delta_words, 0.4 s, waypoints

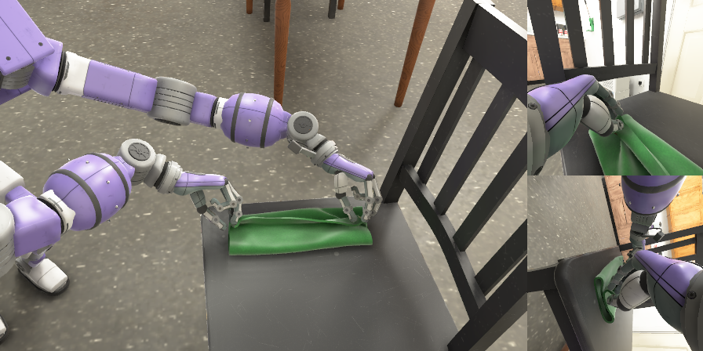R -61 727 597, 46 76 -46, 83 -19 52, 9, tips 15 35 124, 23 59 126, 7 59 125, -10 40 65. L 216 725 615, 14 72 -68, -92 35 17, 10, tips 15 -34 124, 24 -58 126, 6 -60 125, -10 -40 65. Camera 1221, 2 70 71, 100 -2 0

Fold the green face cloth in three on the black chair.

R left 5 up 4 away 1 tipaway 2 cw 1 tipleft 1 open 11t500495500i500505500m500505500r500500502 L right 7 up 3 away 4 tipaway 2 ccw 1 open 11t500505500i500493500m500496500r500500501
